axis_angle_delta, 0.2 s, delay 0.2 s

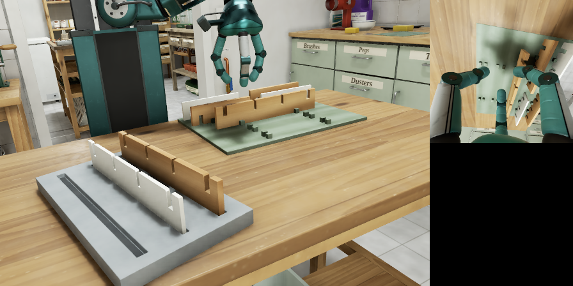R 231 251 140, 0 -1 -100, -98 18 0, 49, tips 0 -33 152, 28 16 152, -28 16 152. Base. Camera 976 -11 289, -90 23 -36, 27 96 -6

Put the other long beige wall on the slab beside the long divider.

position: -5.8 7.0 -1.0; rotation: 0.02 0.02 1.00 14.7; thumb: 0.0 0.1 0.0; index: 0.0 0.0 0.0; middle: 0.0 0.0 0.0
base: 0.0 0.0 0.0
